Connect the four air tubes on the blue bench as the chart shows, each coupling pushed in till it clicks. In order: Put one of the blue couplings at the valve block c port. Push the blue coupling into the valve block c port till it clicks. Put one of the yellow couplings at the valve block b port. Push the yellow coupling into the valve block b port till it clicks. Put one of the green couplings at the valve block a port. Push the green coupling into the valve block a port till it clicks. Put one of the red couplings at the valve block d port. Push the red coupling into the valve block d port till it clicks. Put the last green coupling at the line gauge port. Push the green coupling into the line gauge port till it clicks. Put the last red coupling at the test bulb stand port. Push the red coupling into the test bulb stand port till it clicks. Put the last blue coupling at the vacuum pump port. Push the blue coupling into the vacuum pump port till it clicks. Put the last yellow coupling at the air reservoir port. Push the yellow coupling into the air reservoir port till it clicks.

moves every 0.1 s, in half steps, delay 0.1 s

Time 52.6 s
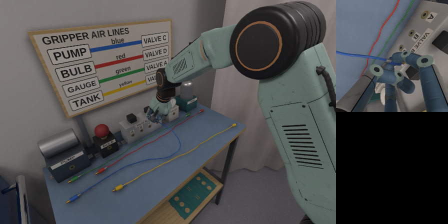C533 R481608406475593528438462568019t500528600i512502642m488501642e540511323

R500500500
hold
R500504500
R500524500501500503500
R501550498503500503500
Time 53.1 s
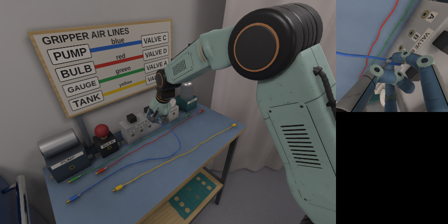C533 R481609406474592529438461568019t500527600i512502642m488501642e539511324

R497564501503500503500
R495568502503500503500
R490550509
R486530512502500501500
R486514514
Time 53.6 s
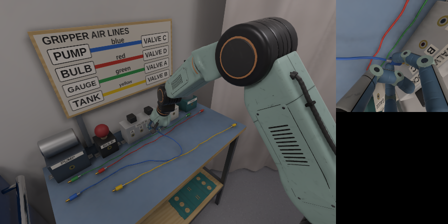C533 R479624407472591530439459567019t500528600i512502642m488501642e536516329

R488504512
R488500512
R489500511
R489500511
R491500511
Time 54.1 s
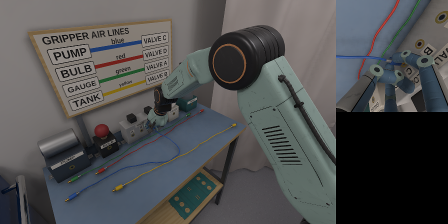C533 R476625410472591531439458567018t500527600i512502642m488501642e533519332

R488498512
R488500514
R491500511
hold
R500500500
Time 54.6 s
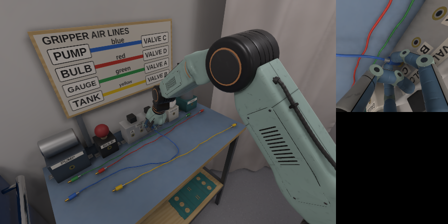C533 R474625412472591530439459567019t500528600i512499640m488498641e532521333

R504500495
R504500495
hold
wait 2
Ri500503498m499503498
Ri508505499m492505499
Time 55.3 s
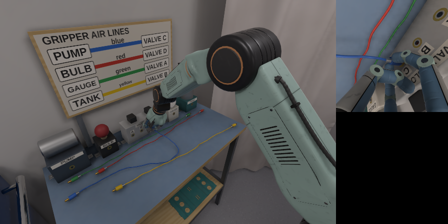C533 R475625412472591531439458567018t500528600i512501641m488501642e533520333

hold
R500500500i508505498m492505498
Rt500500501i506505503m494506503
Rt500501502i501504505m499504505
Ri496501503m504501503
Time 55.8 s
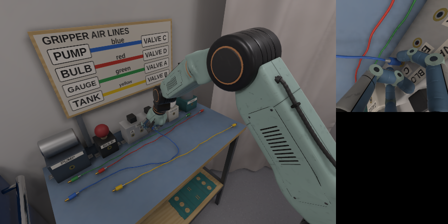C533 R475625412472591531439458567032t500528600i520508640m479507640e533520332

Ri496500503m504501503
Ri498500502m502501502
hold
hold
R507502494502500501500i500501501m501500501
